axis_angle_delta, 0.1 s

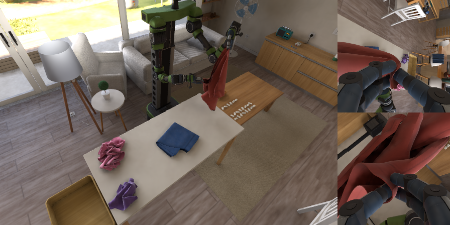R 568 -98 1177, 44 84 -32, -61 1 -79, 0, tips 0 -3 146, 12 4 147, -12 6 147. L 623 54 1465, 48 -65 -59, 4 -65 76, 0, tips 0 7 146, 12 -5 146, -12 -5 148. Base. Camera 1319 -1135 2140, -49 45 -75, 62 78 5

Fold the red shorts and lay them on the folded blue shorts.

right position: 0.2 -1.6 1.6; rotation: -0.79 -0.61 0.00 10.0; gripper: 0.0; thumb: 0.0 3.3 -2.4; index: 0.0 -2.6 -1.6; middle: 0.0 -2.7 -1.6
left position: -0.2 1.2 -1.0; rotation: 0.73 0.57 0.38 1.0; thumb: 0.0 -3.4 -2.3; index: 0.0 2.6 -1.5; middle: 0.0 2.9 -1.7
